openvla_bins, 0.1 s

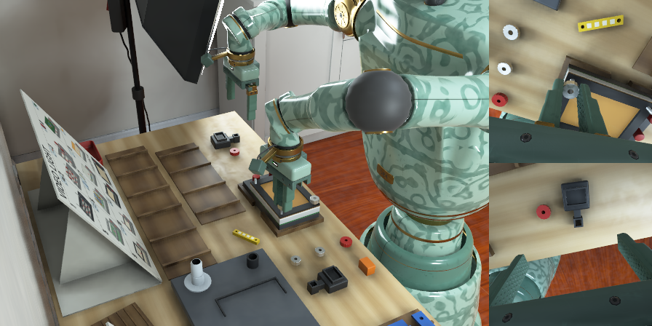R -10 -150 1461, 0 83 56, -44 -51 74, 110. L 81 82 1192, 0 83 56, -57 -46 68, 18. Base. Camera 825, -1 -82 -57

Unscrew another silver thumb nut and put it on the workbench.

128 128 128 128 128 128 255 128 127 127 128 131 130 22 128 128 128
